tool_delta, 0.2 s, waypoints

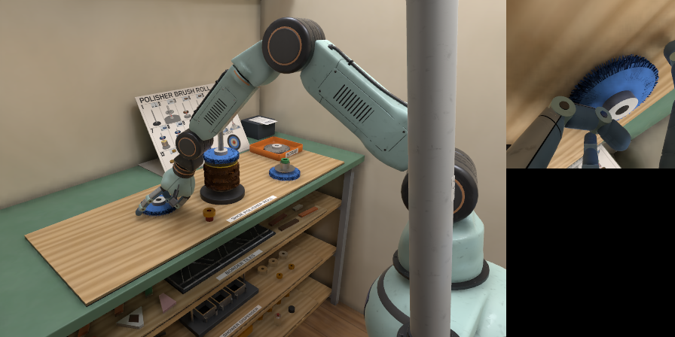R -244 524 916, -39 89 21, -79 -45 42, 114, tips 0 26 97, 73 42 145, -73 42 146. Base. Camera 535, 0 40 92, 100 0 0

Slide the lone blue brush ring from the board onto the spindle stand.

R500500500500500500498t500500501i496498501m501500500 B500500500
